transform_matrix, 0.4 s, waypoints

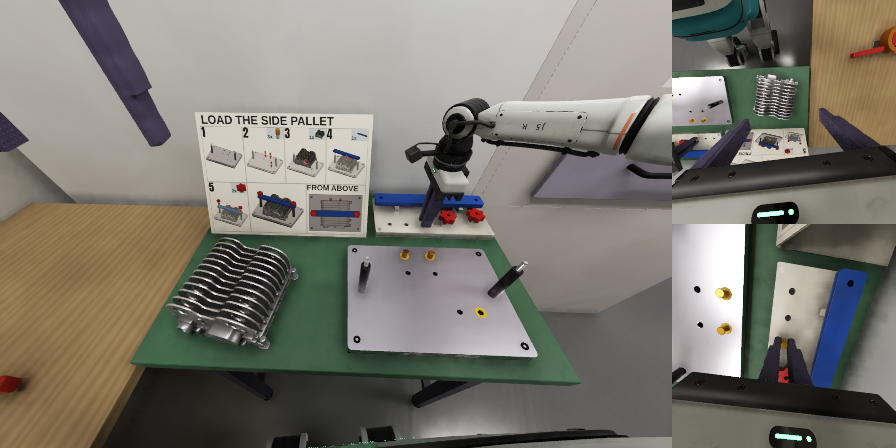R 555 -273 41, 0 0 -100, 99 -11 0, 13. L 380 224 368, 0 0 -100, 0 100 0, 128. Base. Head -4 46. Camera 151 -6 460, 70 -5 -72, -7 -100 0
right matrix: 0.109 0.994 -0.003 0.555 0.994 -0.109 -0.002 -0.273 -0.002 -0.003 -1.000 0.041; gripper: 0.013
left matrix: -1.000 -0.002 0.000 0.380 -0.002 1.000 -0.001 0.224 0.000 -0.001 -1.000 0.368; gripper: 0.128
base: 0.000 0.000 0.000
head: -0.071 0.800

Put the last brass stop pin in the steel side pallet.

right matrix: 0.108 0.994 0.000 0.507 0.994 -0.108 -0.002 -0.278 -0.002 0.000 -1.000 0.083; gripper: 0.000
